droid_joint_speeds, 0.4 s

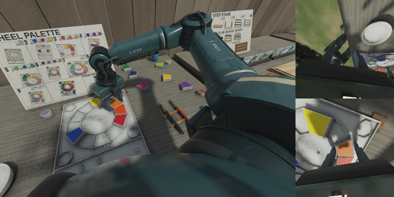R joints 104 38 -108 107 -82 78 53, 435 -141 22, 0 0 -100, 25 -97 0, 57. L joints 143 78 -126 117 -52 108 90, 286 326 156, -32 -20 -93, 73 -68 -10, 58. Torso joints 278. Base. Head -39 46. Camera 92 -51 387, 54 -44 -72, -63 -78 0

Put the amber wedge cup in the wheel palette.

[0.04, 0.01, 0.03, 0.00, 0.05, 0.05, -0.01, 0.48, 0.00, 0.00, 0.00, 0.00, 0.00, 0.00, 0.00, 0.47, 0.000, 0.000, 0.000, 0.000, 0.00, 0.00]
